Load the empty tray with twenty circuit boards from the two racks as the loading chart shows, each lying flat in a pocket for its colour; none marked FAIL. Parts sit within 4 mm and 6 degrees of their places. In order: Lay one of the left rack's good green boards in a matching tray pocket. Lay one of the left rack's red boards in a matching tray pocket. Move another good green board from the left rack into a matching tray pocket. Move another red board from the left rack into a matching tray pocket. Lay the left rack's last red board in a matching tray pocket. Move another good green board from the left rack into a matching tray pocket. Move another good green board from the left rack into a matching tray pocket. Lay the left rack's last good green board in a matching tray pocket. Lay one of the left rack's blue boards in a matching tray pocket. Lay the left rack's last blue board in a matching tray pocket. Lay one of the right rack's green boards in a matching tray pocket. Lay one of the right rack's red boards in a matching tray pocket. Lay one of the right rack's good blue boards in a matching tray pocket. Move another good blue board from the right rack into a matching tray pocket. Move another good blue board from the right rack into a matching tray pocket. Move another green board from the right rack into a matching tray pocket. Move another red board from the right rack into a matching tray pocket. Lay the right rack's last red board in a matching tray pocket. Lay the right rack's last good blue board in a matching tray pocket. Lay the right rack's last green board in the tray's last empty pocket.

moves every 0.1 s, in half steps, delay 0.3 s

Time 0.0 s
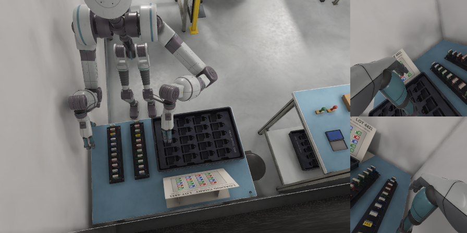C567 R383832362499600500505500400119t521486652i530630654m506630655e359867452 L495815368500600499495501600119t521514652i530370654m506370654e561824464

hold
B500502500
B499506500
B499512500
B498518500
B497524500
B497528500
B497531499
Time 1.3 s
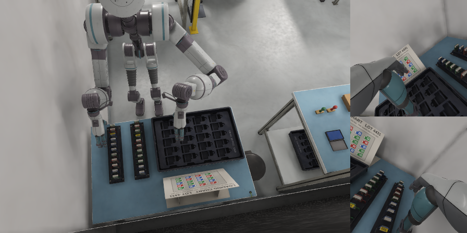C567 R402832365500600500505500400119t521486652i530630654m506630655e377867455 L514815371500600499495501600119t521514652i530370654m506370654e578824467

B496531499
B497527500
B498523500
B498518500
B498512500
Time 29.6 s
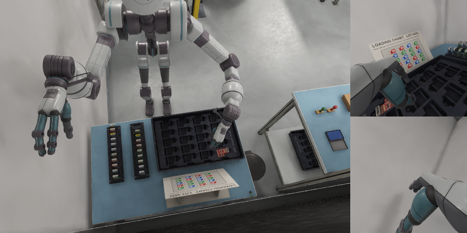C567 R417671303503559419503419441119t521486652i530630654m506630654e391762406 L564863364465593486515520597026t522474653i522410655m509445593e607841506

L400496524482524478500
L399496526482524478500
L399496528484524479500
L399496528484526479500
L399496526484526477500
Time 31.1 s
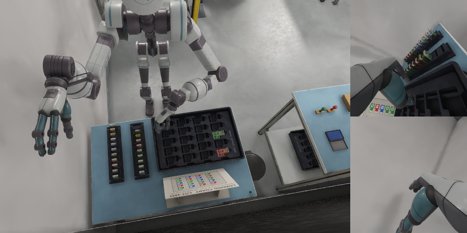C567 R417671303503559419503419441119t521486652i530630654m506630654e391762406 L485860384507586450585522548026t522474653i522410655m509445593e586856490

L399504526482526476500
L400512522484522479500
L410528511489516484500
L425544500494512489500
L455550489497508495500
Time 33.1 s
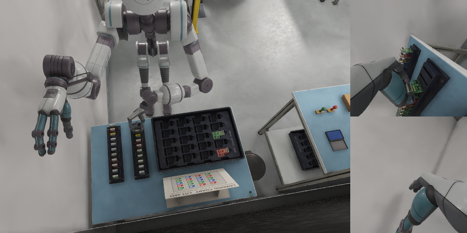C567 R417671303503559419503419441119t521486652i530630654m506630654e391762406 L443873388512569429599500516020t522470653i523415655m509445593e560864476

Lt500499500i500501500
Lt500495499i501507498m500500499
Lt501488497i502514496m500501496
L500492500t502482495i503519494
L500480500m500500496
L500462500t501482495m500500496
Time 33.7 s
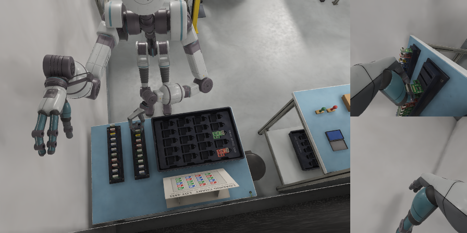C567 R417671303503559419503419441119t521486652i530630654m506630654e391762406 L443873388511569429599500516015t522467653i523419655m509445593e560864476

L500444500m500500496
L500424500i503519495m500500496
L502410500m500500496
L522404504504496503500
L545412509507492507500m500500496
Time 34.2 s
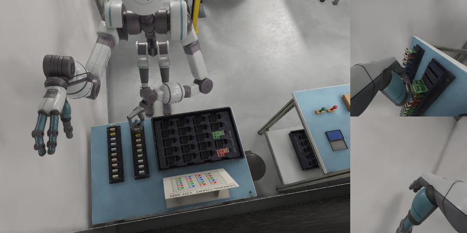C567 R417671303503559419503419441119t521486652i530630654m506630654e391762406 L443865388511569429599500516012t521466653i523420655m509446586e560863472

L573440514510486512500
L591468515515480519500
L597488516516476523500t503483496m500498499
L597498516518474524500
L595502516518474524500
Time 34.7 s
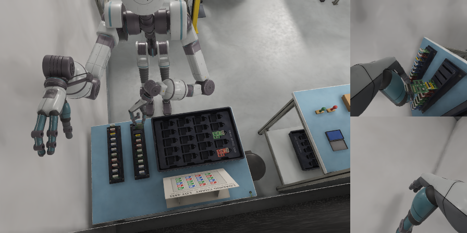C567 R416671303504559419503419441119t521486652i530630654m506630654e391762406 L452843390511572432598505521012t521466653i523420655m509446580e563857466

L593502516516476523500
L593504516516476523500
L595504516518476524500
L595504516518476524500
L594506518516474523500
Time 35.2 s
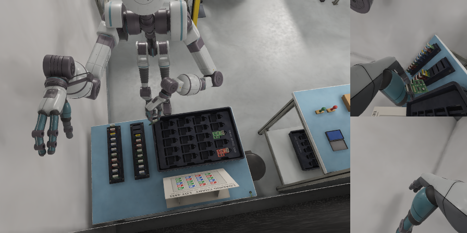C567 R417671303504559419503419441119t521486652i530630654m506630654e391762406 L477842395507584446588521543014t522466653i523421655m509444579e581858484

L594510518516474521500e549484587
L593512516518476522500e545482586
L593514516518476524500e540478587
L595516516518476524500e538476589
L595518516518476524500
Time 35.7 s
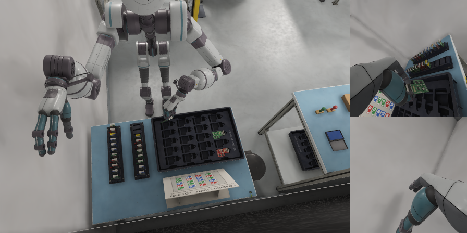C567 R417671303504559419503419441119t521486652i530630654m506630654e391762406 L502844401497592461570530565014t522466653i523421655m509444579e596853507

L593518516516476523500
L592522518516474523500
L592524518518474522500e508488577
L592526518518476522500e499492569
L591526515518476524500e496494564
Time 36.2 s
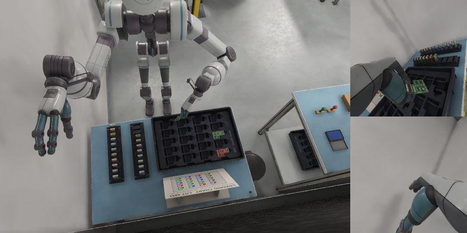C567 R417671303504559419503419441119t521486652i530630654m506630654e391762406 L527848405482595474546531583014t522466653i523421655m509444579e606847530

L591528515518476524500e493496558
L590530517518476522500e490500551
L590532517518476522500
L590532517516476523500
L590532517516476523500
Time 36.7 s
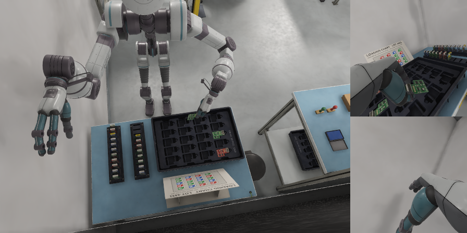C567 R417671303504559419503419441119t521486652i530630654m506630654e391762406 L551855410465592484519524595014t522466653i523421655m509444579e606844549

L590532519518476522500
L590534519518478522500
L590536519515480519500
L579532515510486512500
L561524512505492505500
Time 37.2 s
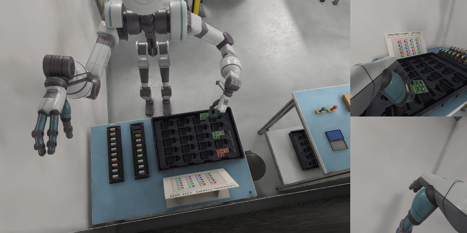C567 R417671303504559419503419441119t521486652i530630654m506630654e391762406 L574863416448585488494510599014t522466653i523421655m509444579e603844559

L535514507
L517508505
L506502501
hold
hold
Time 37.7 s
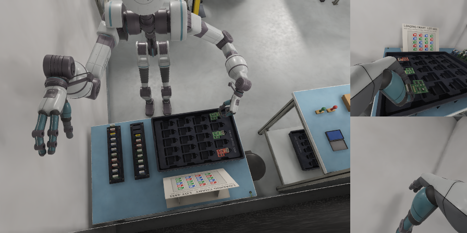C567 R417671303503559419503419441119t521486652i530630654m506630654e391762406 L592870419440579488482501598014t522466653i523421655m509444579e602844563

hold
hold
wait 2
L500514500502500500500
L498528500
L494540499502500502500
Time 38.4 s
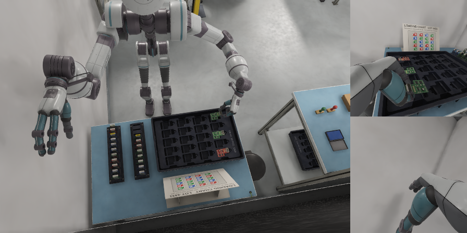C567 R417671303503559419503419441119t521486652i530630654m506630654e391762406 L593870419441580488482501598014t522466653i523421655m509444579e602844563

L490542498
L492532498
L494518499
hold
hold
